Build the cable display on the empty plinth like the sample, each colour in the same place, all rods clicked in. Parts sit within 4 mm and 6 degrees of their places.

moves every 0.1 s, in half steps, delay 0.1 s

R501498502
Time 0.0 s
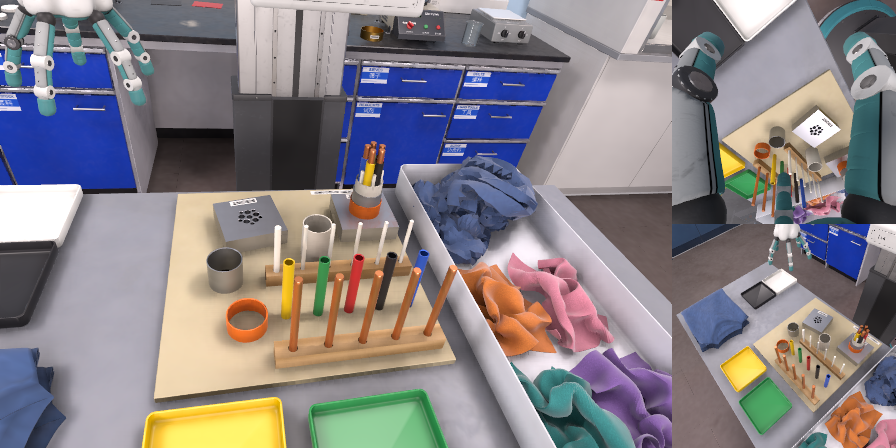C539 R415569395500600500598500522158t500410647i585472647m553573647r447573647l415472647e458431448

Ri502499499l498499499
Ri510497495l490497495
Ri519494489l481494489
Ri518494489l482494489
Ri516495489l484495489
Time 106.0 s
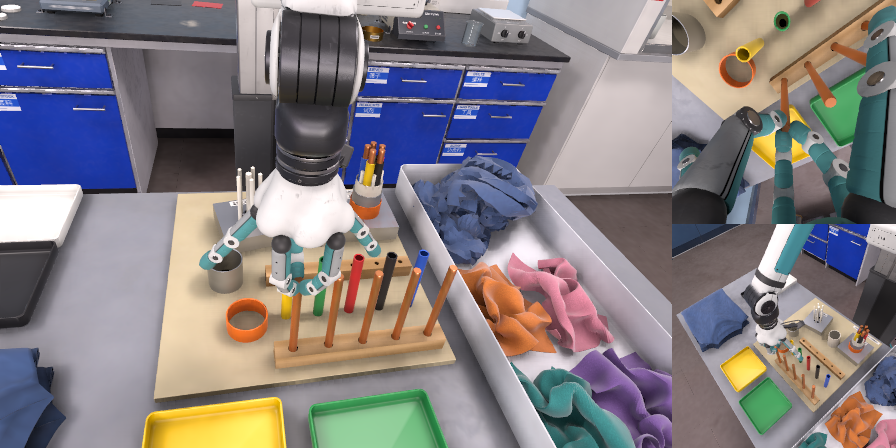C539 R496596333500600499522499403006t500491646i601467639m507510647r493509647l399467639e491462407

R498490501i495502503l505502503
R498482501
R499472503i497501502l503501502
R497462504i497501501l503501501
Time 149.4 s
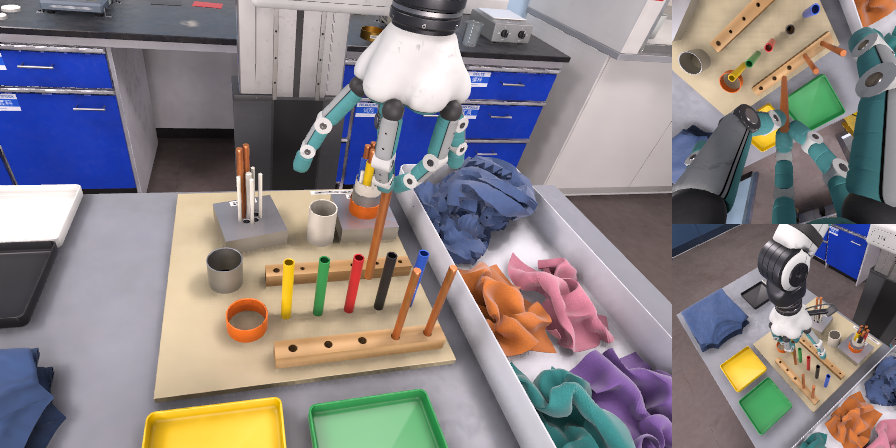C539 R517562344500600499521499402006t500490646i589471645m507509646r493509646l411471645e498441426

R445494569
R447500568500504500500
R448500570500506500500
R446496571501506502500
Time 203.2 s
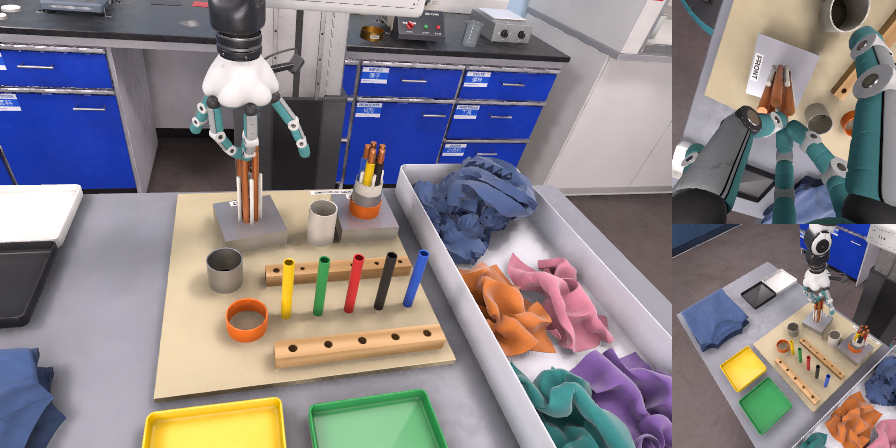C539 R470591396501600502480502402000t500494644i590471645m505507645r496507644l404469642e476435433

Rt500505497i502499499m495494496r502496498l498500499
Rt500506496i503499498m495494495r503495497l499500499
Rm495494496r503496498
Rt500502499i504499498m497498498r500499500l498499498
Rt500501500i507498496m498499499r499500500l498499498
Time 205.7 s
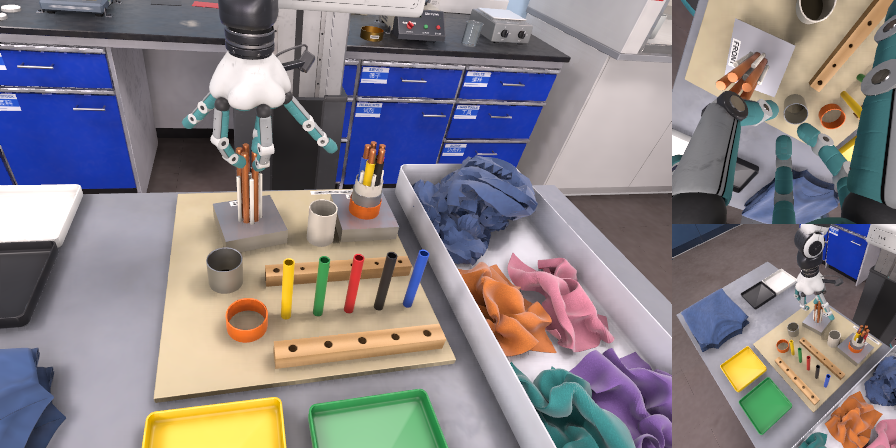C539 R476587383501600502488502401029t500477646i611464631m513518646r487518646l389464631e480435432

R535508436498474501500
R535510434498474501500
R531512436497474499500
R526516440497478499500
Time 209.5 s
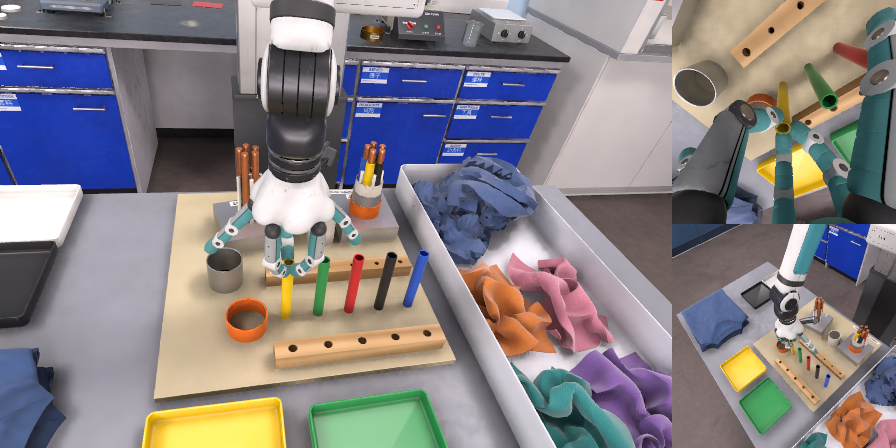C539 R492608351500600500521500402010t500486646i600467639m507510647r492511646l398467639e489460408

Ri494502503m495493495r504494496l501500501
Rt500509495i495502503
Ri495502502
Rr505494496
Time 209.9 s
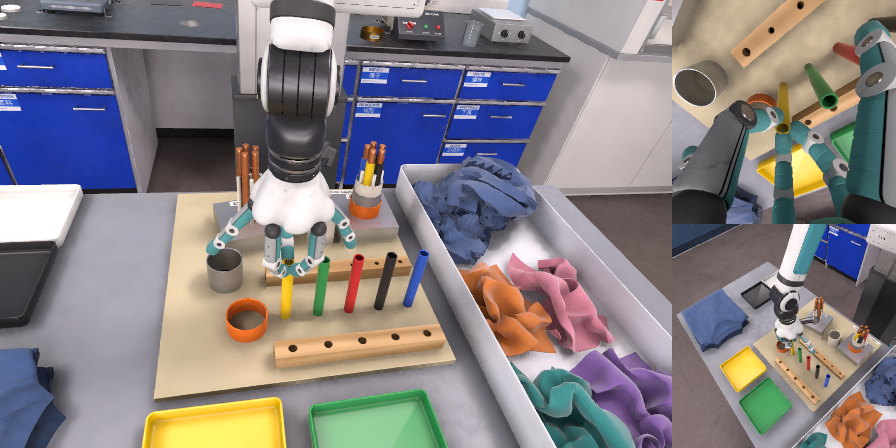C539 R492608351500600500521500402010t500486646i593470643m507510646r492510646l400468640e489460408

Ri497501501m495492495
R498494501t500510495l501500500
R499488503
R497478504r505493496l502501501
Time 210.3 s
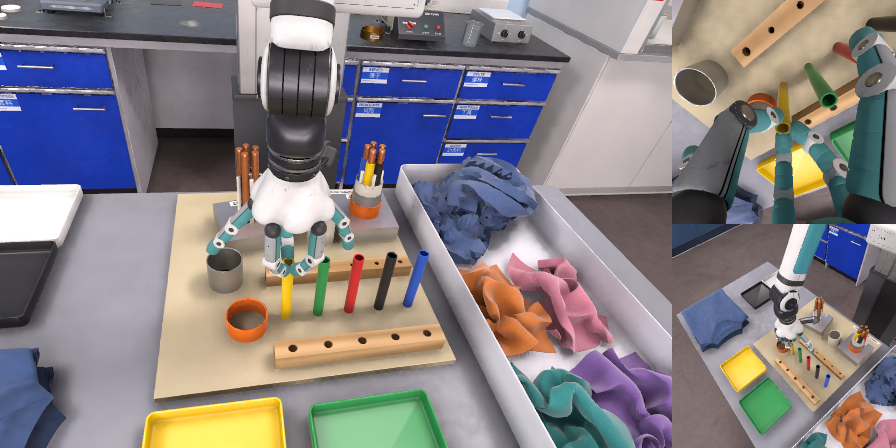C539 R492607351500600500521500402010t500486646i589471645m507510646r492510646l401468640e489460408

R497466504t500510494l504502503
R495454504l505502503
R494446510
R492440520m495491495r506493495l501500500
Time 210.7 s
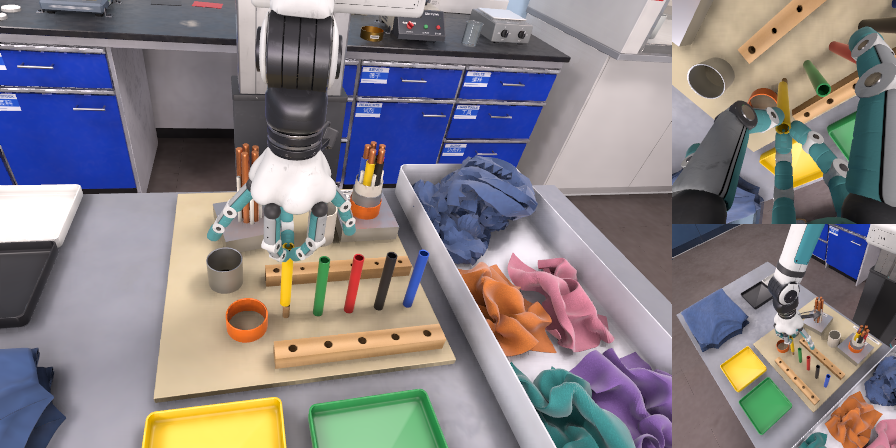C539 R492599352500600500521500402010t500487646i589471645m507510647r492510646l405469643e489455411

R488436530500502500500l501500500
R483436542500504500500l502501501
R477438549500506500500
R475440550500508500500m494491494r505492495l503501501
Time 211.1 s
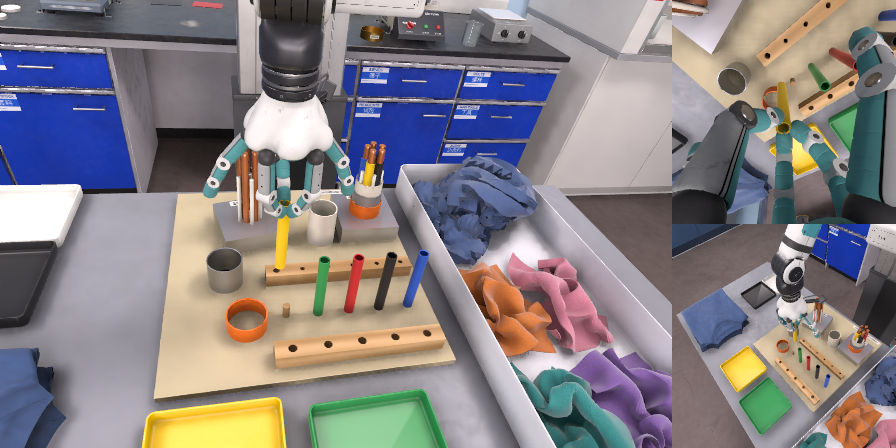C539 R489586359500600499519499402010t500487646i589471645m508510647r493511646l407470644e487444421

R476442547503508501500
R475444545503508501500
R475444544500508500500
R474444546500510500500
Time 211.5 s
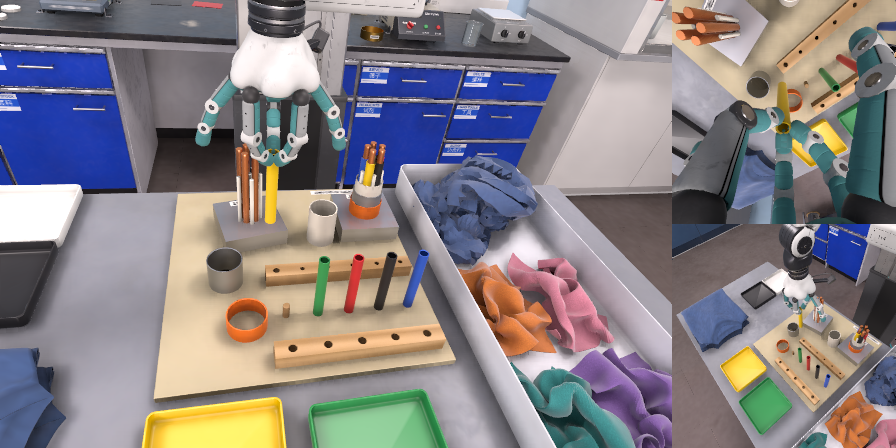C539 R484573369500600499513499401010t500486646i589471645m508510647r492510646l410471645e485434433

R475444548502510499500
R475448548503508501500
R475454548501506502500
R475464550500506500500
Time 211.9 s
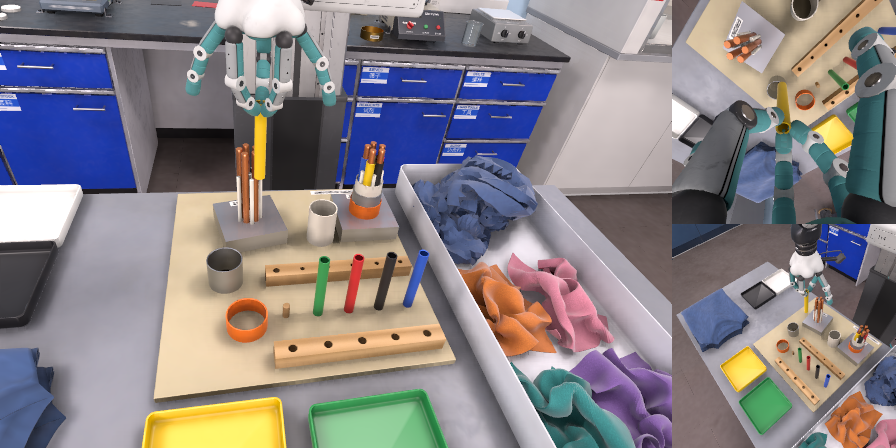C539 R478562379500600500507500400010t500486646i589471645m508510647r492510646l410471645e483426448

R475476550
R476486547
R476494543
R479500539
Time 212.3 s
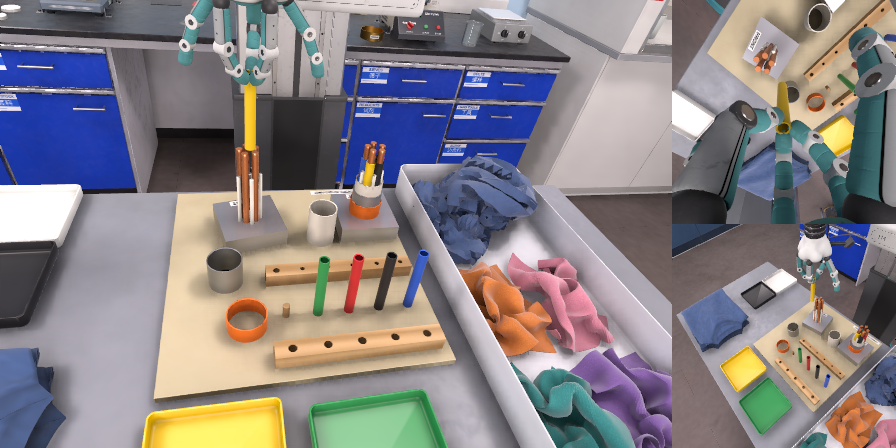C539 R473557389500600499505499400010t500486646i589471645m508510647r492510646l410471645e482422459

R485504534
R490508525501502502500
R494514514
R496516506
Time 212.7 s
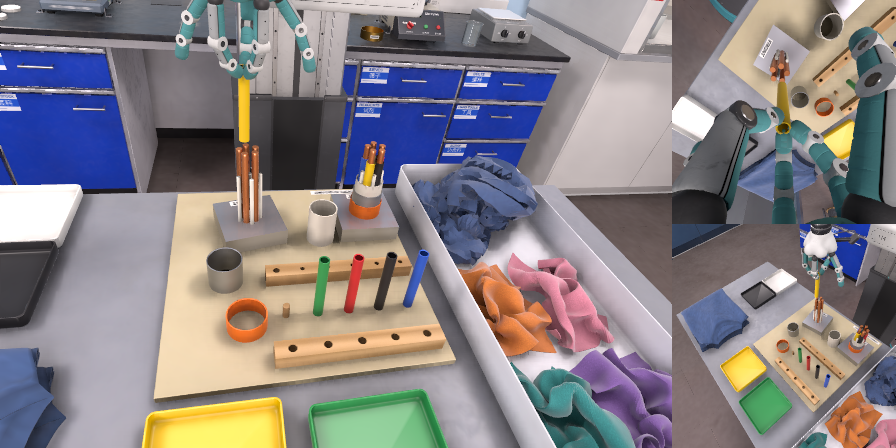C539 R470559395499600500504500400010t500486646i589471645m508510647r492510646l410471645e482421463

R496512502
R498506501
hold
hold
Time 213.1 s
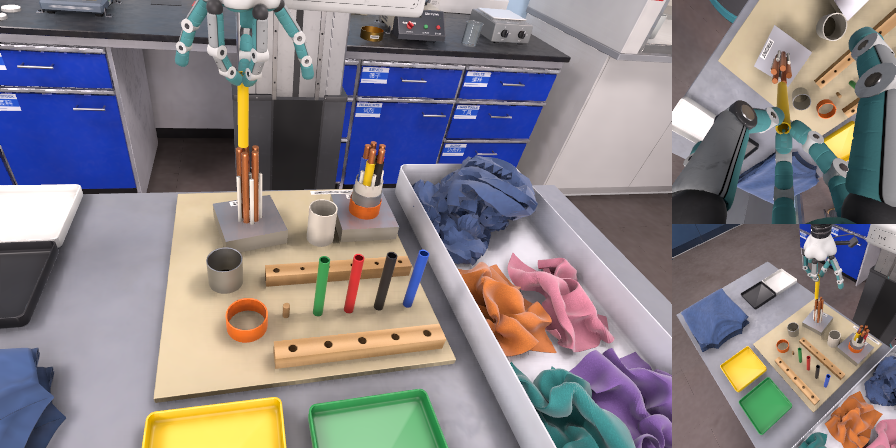C539 R470561396499600500504500400010t500486646i589471645m508510647r492510646l410471645e482422461

hold
R498500501499500498500
R498502501500500496500
R496506502500500496500
R496508502498500496500
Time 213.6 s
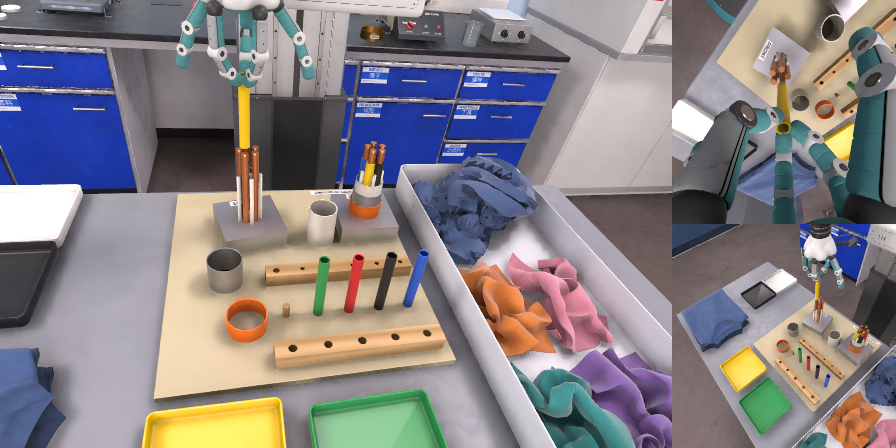C539 R470562396501600500504500400010t500486646i589471645m508510647r492510646l410471645e481422461

R498508501
R498506501499500498500
R498504501
hold
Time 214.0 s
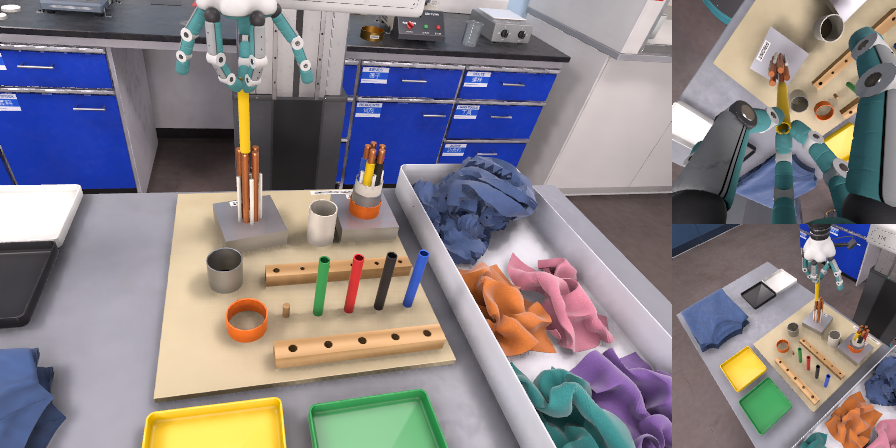C539 R470564396503600499504499400010t500486646i589471645m508510647r492510646l410471645e481422459

hold
Rm493492494l501500501
hold
R498500501
